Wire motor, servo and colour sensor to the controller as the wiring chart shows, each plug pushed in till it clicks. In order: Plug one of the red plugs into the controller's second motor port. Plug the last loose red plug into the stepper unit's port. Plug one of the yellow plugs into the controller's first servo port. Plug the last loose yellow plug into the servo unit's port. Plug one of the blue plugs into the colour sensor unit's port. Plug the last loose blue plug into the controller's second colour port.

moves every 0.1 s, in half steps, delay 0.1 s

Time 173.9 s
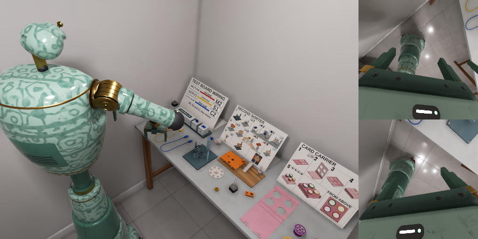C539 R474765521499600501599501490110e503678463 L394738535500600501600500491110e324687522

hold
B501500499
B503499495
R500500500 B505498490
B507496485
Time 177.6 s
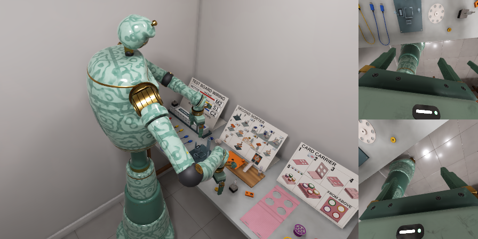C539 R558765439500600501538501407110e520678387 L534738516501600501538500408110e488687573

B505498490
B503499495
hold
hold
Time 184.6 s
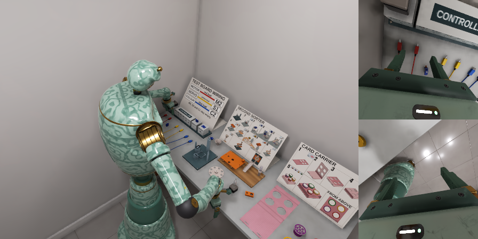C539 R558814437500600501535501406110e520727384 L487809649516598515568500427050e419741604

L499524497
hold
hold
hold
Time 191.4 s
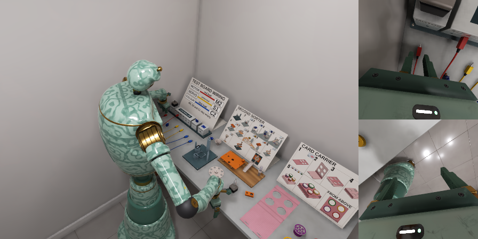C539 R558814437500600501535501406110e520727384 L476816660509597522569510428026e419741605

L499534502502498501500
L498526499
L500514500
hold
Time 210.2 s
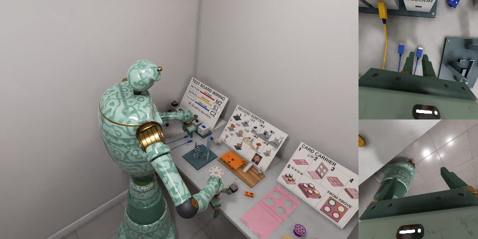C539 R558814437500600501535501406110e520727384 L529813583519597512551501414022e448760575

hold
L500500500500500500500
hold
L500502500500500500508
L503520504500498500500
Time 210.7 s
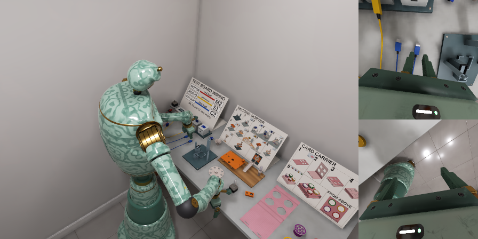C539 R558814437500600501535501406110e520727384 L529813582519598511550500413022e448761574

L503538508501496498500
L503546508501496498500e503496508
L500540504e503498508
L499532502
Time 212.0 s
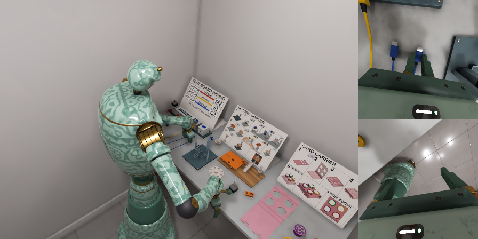C539 R558814437500600501535501406110e520727384 L529825583519597512553500415016e449760575

L503488504
L508468511500498500500
L519456520500492500500
L530462534499488502500
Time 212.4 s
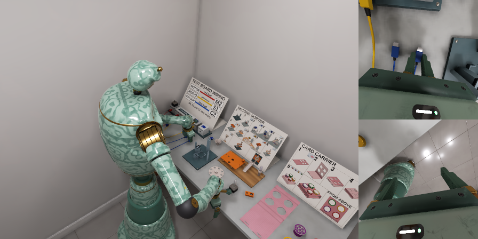C539 R558814437500600501535501406110e520727384 L530822584519597512553500415016e449760575

L540476546499484502500
L546486553500482500500
L543494549501484498500
L537502540501490498500
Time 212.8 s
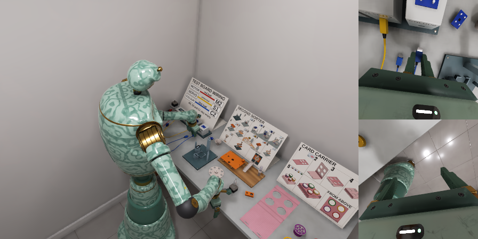C539 R558815437500600501535501406110e520727384 L538817592517598514562500421016e458758577

L524504525500494500500
L510500511
hold
hold
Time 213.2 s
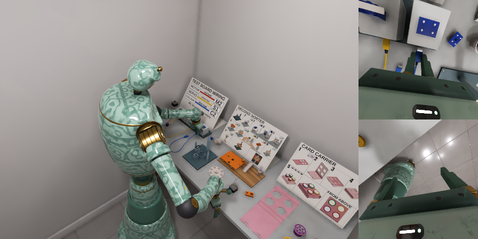C539 R558815437500600501535501406110e520727384 L544817598516598514566500425016e465755578

hold
L502502501501500498500
L504502502
L506500505
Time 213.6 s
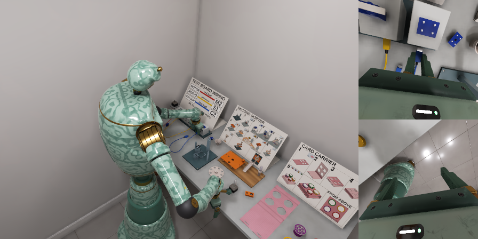C539 R558814437500600501535501406110e520727384 L544817598517597515566500425016e465755578

L511498510
L513498510
L513500510
L514500513
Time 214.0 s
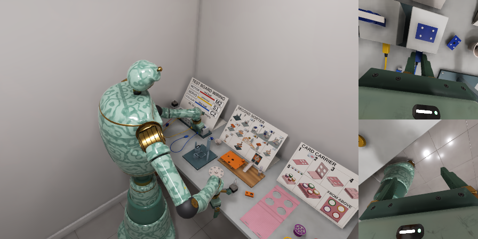C539 R558814437500600501535501406110e520727384 L545817600517597515566500425016e467754579

L515500514
hold
hold
L505500504504500497500
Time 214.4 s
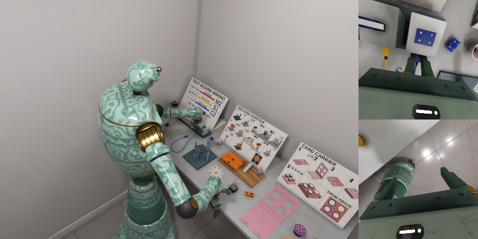C539 R558814437500600501535501406110e520727384 L547817601516598514566500425016e470752579

L499500502
L498500499
L496500498
hold
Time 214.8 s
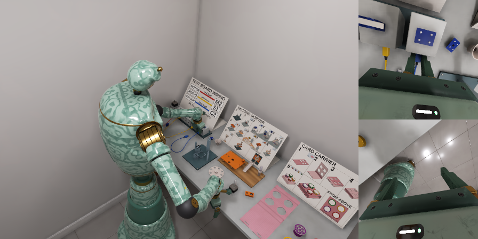C539 R558815437500600501535501406110e520727384 L547817601517597515566500425016e468753579

hold
L497500496499500502515
L497500496499500502510
hold
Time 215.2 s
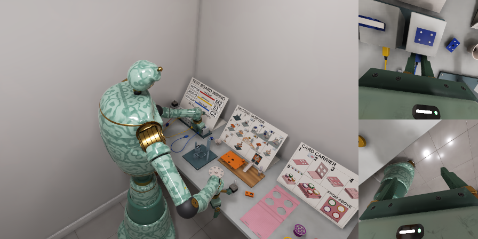C539 R558815437500600501535501406110e520727384 L547817600517597515566500425021e468753579

hold
L498496499
L493478497
L483460494500504500500
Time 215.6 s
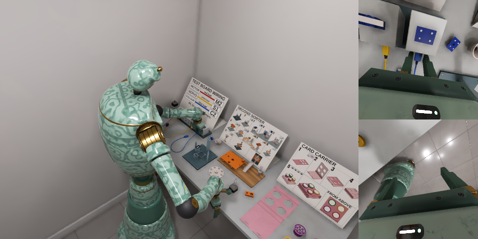C539 R558814437500600501535501406110e520727384 L546817600517597515566500425026e468753579

L455466487500512500500e444516511
L424484482500522500500e415522515
L407500480500528500500
L409508481499528502500
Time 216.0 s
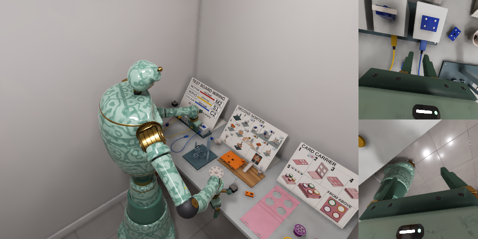C539 R558815437500600501535501406110e520727384 L538811598518597514559500419026e457757581

L428510484499524502500
L450508489499516502500
L472504493497508501500
hold
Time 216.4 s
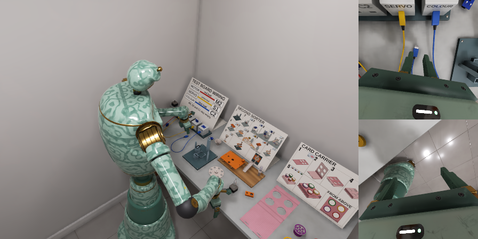C539 R558814437500600501535501406110e520727384 L522812595520597511545500411026e441758583

hold
hold
L502522505500498500504
L502542510
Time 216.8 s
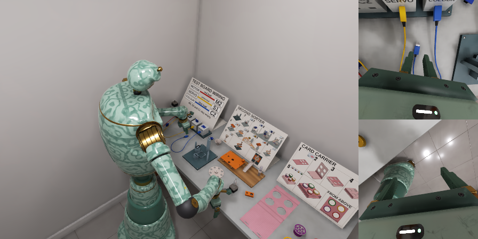C539 R558814437500600501535501406110e520727384 L521813595520598510544500410026e439758583

L503548508500498500500
L500542504
L499534502
L497524501
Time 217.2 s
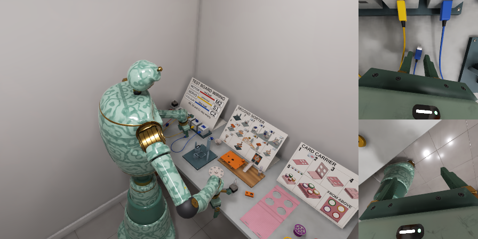C539 R558814437500600501535501406110e520727384 L522822596519598510545500411030e441758583

L498514499
hold
L500500500
hold
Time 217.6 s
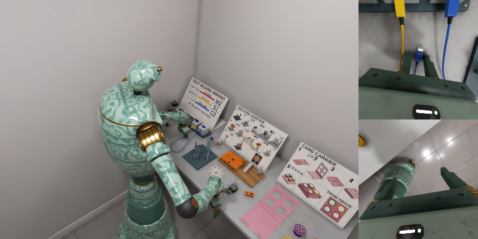C539 R558814437500600501535501406110e520727384 L521825596520598510545500411030e441759582

hold
hold
L500500500502498501470
hold
L498498499500500500500
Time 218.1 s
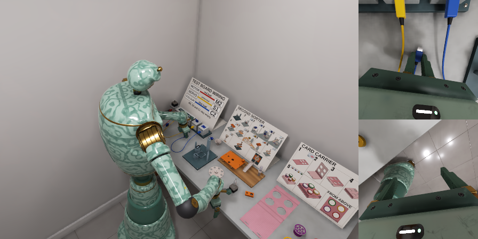C539 R558814437500600501535501406110e520727384 L522825596519598511546501411016e442759582

hold
L499486502
L499462502
L498442513500496500500
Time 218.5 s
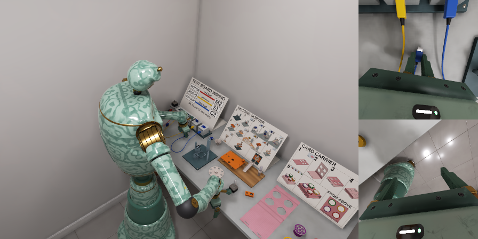C539 R558814437500600501535501406110e520727384 L521823596520598510546500411016e441759582

L496438536500490500500
L494450564500484500500
L490470591499478502500
L489492601499474502500
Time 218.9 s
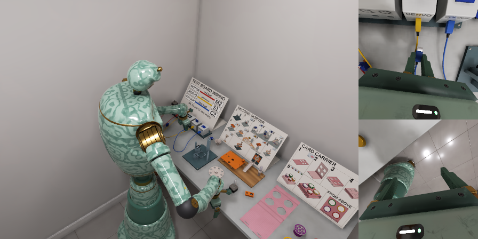C539 R558814437500600501535501406110e520727384 L521812605519597512553500415016e440757586

L494506597500476500500
L498518574500482500500
L504528544503490499500
L507526519
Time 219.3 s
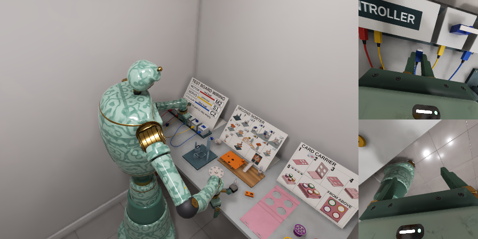C539 R558814437500600501535501406110e520727384 L520814623516598514566500424016e444754592

L503514504
L501504498
hold
hold
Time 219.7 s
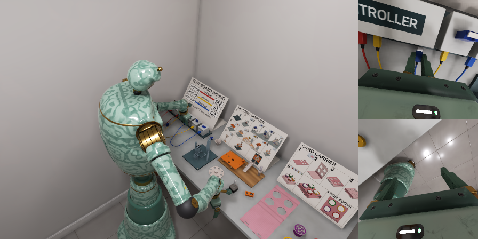C539 R558814437500600501535501406110e520727384 L520817625516598515566501425016e446753592

L502500501498500499500
L505500503
L508500506
L512500508
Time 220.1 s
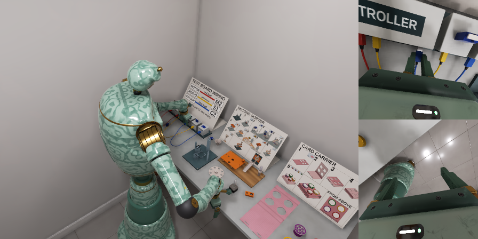C539 R558814437500600501535501406110e520727384 L521817625517598514566500425016e446753592

L513500510
L513500510
L514500513500500500500
L515500514
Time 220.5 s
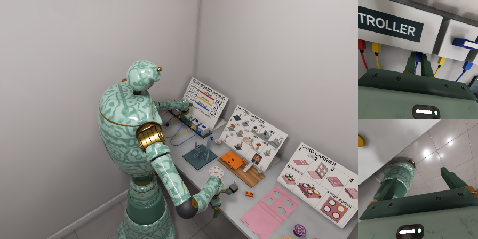C539 R558814437500600501535501406110e520727384 L523817626516598514566500425016e450752592

L512500512
L509500509
L506500505
L502500501
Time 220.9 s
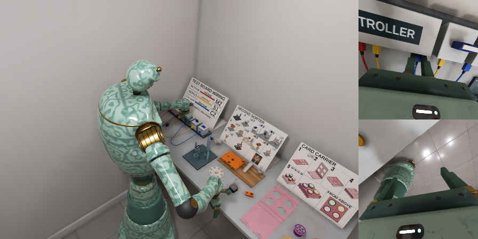C539 R558814437500600501535501406110e520727384 L524817627515598513566500425016e451752593

L498500499
hold
L499500497
hold
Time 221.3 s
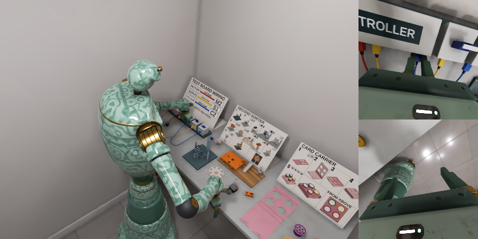C539 R558814437500600501535501406110e520727384 L524817627516598514566500425016e450752592

L499500497
hold
L499500497500500500521
hold
hold
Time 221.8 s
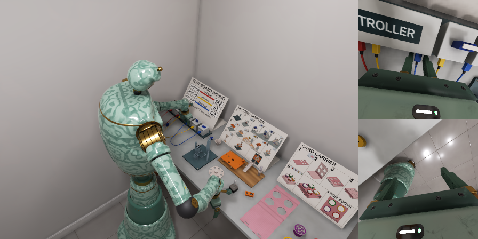C539 R558814437500600501535501406110e520727384 L523818627516598514566500425037e450752592

hold
L497496501
L493474497
L485450489
L470434475
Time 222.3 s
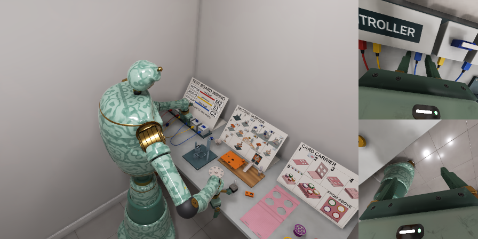C539 R558815437500600501535501406110e520727384 L523815626516598514566500425037e449752592

L453430460
L441430452
L438432448
L448446455
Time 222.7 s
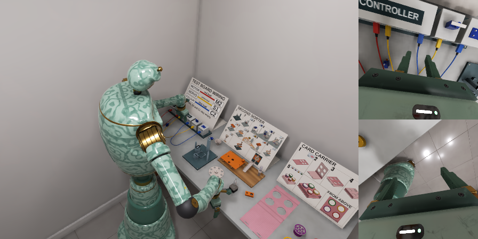C539 R558814437500600501535501406110e520727384 L514801619517597515566500425037e437754592

L464462468
L481480484
hold
hold
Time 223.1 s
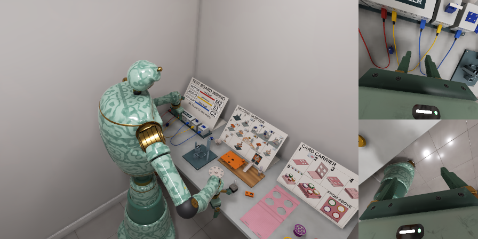C539 R558814437500600501535501406110e520727384 L506792612517597515566500425037e429754591

hold
hold
hold
hold
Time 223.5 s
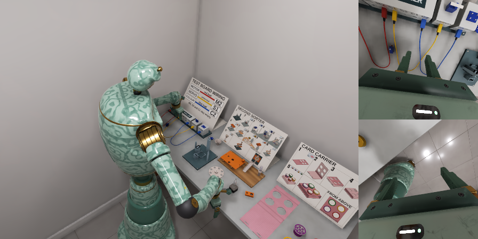C539 R558814437500600501535501406110e520727384 L506793612516598514566500425037e429754591

hold
hold
hold
hold
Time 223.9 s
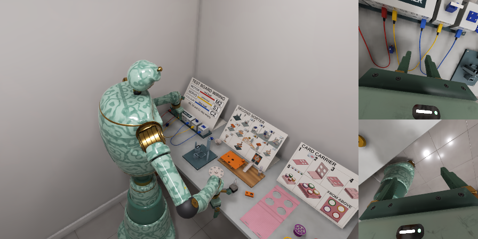C539 R558814437500600501535501406110e520727384 L506793612516598514566500425037e429754591

hold
hold
hold
hold
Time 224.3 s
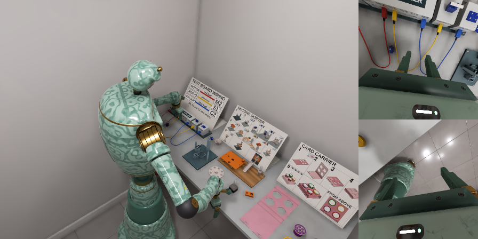C539 R558814437500600501535501406110e520727384 L506793612516598514566500425037e429754591

done
